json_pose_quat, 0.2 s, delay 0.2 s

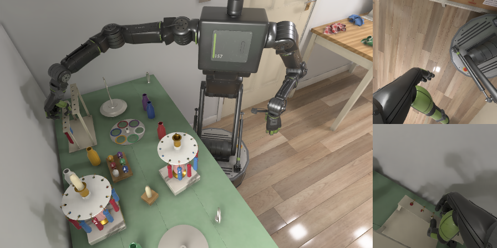R 375 -736 905, -9 16 -98, 49 -85 -18, 11, tips 17 28 107, 17 66 108, 7 43 74, -10 40 66, -21 39 60. L 84 267 698, -78 7 -62, -62 -20 76, 96, tips 15 12 123, 21 -106 124, 4 -106 125, -13 -107 122, -28 -104 102. Base. Camera 1026 -65 1630, -68 -10 -73, -13 99 -1
{"right": {"position": [0.375, -0.736, 0.905], "rotation": [0.088, -0.961, -0.259, 0.024], "gripper": 0.011, "thumb": [0.017, 0.028, 0.107], "index": [0.017, 0.066, 0.108], "middle": [0.007, 0.043, 0.074], "ring": [-0.010, 0.040, 0.066], "little": [-0.021, 0.039, 0.060]}, "left": {"position": [0.084, 0.267, 0.698], "rotation": [0.251, 0.688, -0.582, -0.354], "gripper": 0.096, "thumb": [0.015, 0.012, 0.123], "index": [0.021, -0.106, 0.124], "middle": [0.004, -0.106, 0.125], "ring": [-0.013, -0.107, 0.122], "little": [-0.028, -0.104, 0.102]}, "base": [0.000, 0.000, 0.000]}

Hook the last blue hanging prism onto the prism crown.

{"right": {"position": [0.375, -0.736, 0.902], "rotation": [0.088, -0.961, -0.259, 0.025], "middle": [0.007, 0.044, 0.073]}, "left": {"rotation": [0.251, 0.687, -0.583, -0.354]}}
